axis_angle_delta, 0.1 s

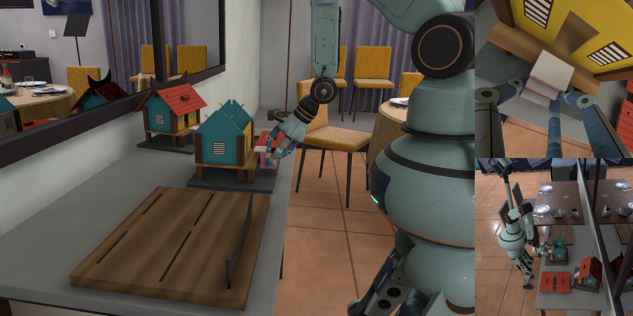R 362 -237 34, 56 -2 -83, -2 -100 1, 31, tips 0 -53 146, 6 6 147, -7 6 147. Base. Camera 281 782 388, 17 -93 -33, -98 -18 0

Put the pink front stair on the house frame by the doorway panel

position: 0.5 -0.2 -0.6; rotation: -0.59 0.39 -0.71 0.6; gripper: 1.6; thumb: 0.0 0.7 0.2; index: -0.3 -1.1 -0.6; middle: 0.5 -1.2 -0.5
base: 0.0 0.0 0.0
